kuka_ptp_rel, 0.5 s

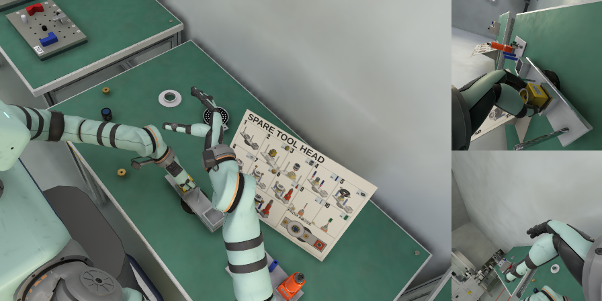R joints 43 56 -16 129 -93 36 -112, 376 -56 518, -31 95 -2, 95 31 9, 81, tips 13 -10 103, 18 89 104, 3 90 105. L joints 31 23 -45 101 59 -69 -21, 430 -4 76, 40 1 -91, -2 100 0, 29, tips 13 -18 105, 17 -59 105, 3 -59 105. Torso joints 326. Base. Camera 92 -428 1080, 42 36 -83, 75 -66 10

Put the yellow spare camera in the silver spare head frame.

R: PTP_REL {A1 -0.01, A2 -0.01, A3 0.01, A4 -0.03, A5 0.04, A6 0.01, A7 -0.06}
L: PTP_REL {A1 4.17, A2 -0.43, A3 0.32, A4 -5.75, A5 10.60, A6 -3.93, A7 1.59}
L: GRIP(14.0)
